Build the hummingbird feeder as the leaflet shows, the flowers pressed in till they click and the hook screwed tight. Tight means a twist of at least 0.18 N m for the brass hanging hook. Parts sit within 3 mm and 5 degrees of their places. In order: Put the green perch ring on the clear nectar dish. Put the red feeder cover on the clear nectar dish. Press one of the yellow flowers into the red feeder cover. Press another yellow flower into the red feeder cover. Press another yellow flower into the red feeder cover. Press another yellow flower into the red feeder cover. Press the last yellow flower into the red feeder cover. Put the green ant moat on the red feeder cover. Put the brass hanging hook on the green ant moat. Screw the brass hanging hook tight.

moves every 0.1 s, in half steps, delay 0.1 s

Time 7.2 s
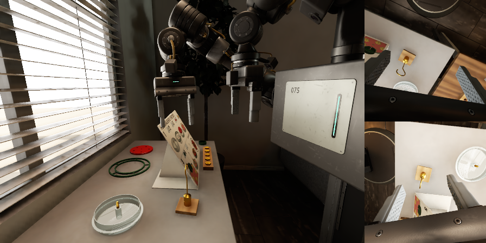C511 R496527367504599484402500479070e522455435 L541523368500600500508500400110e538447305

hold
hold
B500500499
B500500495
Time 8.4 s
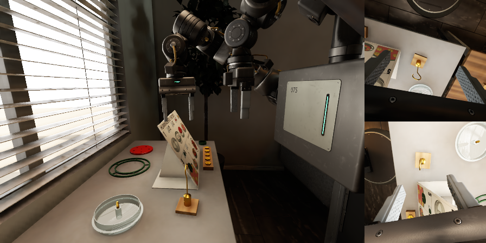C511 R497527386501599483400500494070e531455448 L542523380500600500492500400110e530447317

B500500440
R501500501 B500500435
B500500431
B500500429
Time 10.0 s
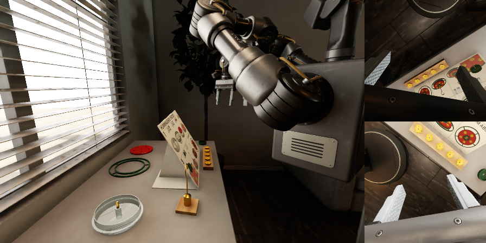C511 R561527481487599489437500577070e634455488 L582523440500600500415500448110e525447414

B500500415
B500500419
B500500422
B500500426
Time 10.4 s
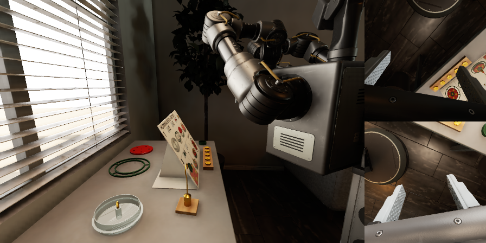C511 R586527491485599492454500589070e655455484 L598523447500600500406500467110e535447431

R498498499 L498500499 B500500428
B500500433
B500500437
B500500442
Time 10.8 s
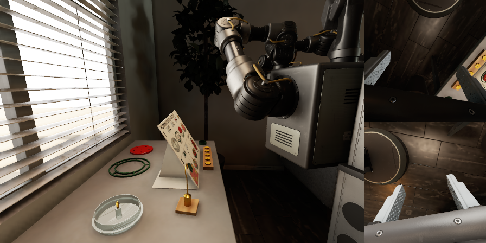C511 R611527495484599496473500596070e678455474 L614523450500600500401500487110e549447448

B500500447
B500500453
R497500499 B500500458
B500500464
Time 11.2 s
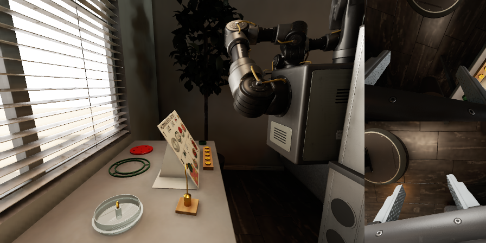C511 R631527495483599498490500599070e696455462 L627523450500600500400500503110e565447460

B500500470
B500500476
B500500482
R497500500 L497500500 B500500489
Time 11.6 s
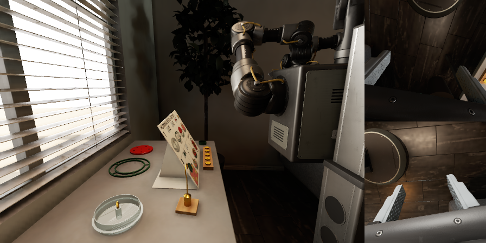C511 R640527494483599500497500600070e702455456 L632523449500600500401500511110e571447464

hold
B502500503
B505500511
B509500519
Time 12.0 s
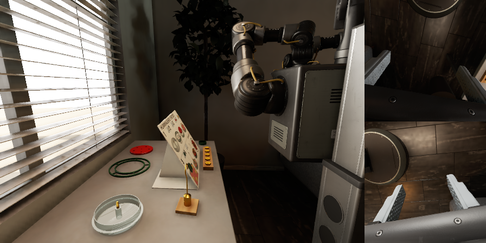C511 R640527495483599500497500600070e702455457 L632523450500600500401500510110e571447465

B512500527
B516500534
R497500500 B519501542
R496500501 B523501548
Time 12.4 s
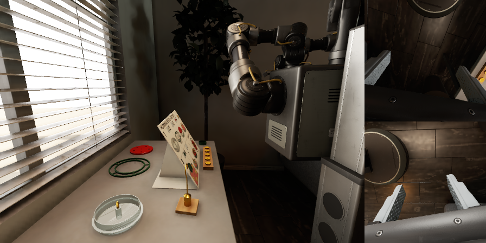C511 R631527501483599498489500599070e697455466 L626523456500600500400500503110e566447466

L497500502 B526501554
B529501559
B531502566
R498500501500498500500 B533502570
